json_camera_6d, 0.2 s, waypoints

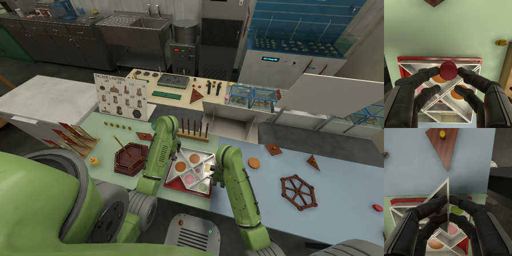R 132 256 680, 0 61 79, -24 77 -59, 0, tips 19 -5 145, 18 7 145, -18 7 145, -18 -6 146. L -102 143 761, 0 61 79, 24 -77 59, 29, tips 19 23 147, 18 -22 147, -18 -21 146, -18 20 146. Base. Camera 1662, 0 -61 -79
{"right": {"position": [0.132, 0.256, 0.680], "rotation": [0.971, 0.188, -0.148, -0.239, 0.770, -0.591], "gripper": 0.000, "thumb": [0.019, -0.005, 0.145], "index": [0.018, 0.007, 0.145], "middle": [-0.018, 0.007, 0.145], "ring": [-0.018, -0.006, 0.146]}, "left": {"position": [-0.102, 0.143, 0.761], "rotation": [-0.971, -0.188, 0.145, 0.238, -0.770, 0.592], "gripper": 0.029, "thumb": [0.019, 0.023, 0.147], "index": [0.018, -0.022, 0.147], "middle": [-0.018, -0.021, 0.146], "ring": [-0.018, 0.020, 0.146]}, "base": [0.000, 0.000, 0.000]}

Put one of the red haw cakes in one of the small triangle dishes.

{"right": {"position": [0.132, 0.256, 0.680], "rotation": [0.971, 0.189, -0.146, -0.239, 0.771, -0.591], "gripper": 0.000, "thumb": [0.019, 0.023, 0.125], "index": [0.018, -0.033, 0.115], "middle": [-0.018, -0.033, 0.114], "ring": [-0.018, 0.035, 0.113]}, "left": {"position": [-0.102, 0.143, 0.761], "rotation": [-0.971, -0.190, 0.143, 0.238, -0.770, 0.592], "gripper": 0.013, "thumb": [0.019, 0.020, 0.146], "index": [0.018, -0.020, 0.146], "middle": [-0.018, -0.021, 0.146], "ring": [-0.018, 0.020, 0.146]}, "base": [-0.001, 0.032, -0.001]}
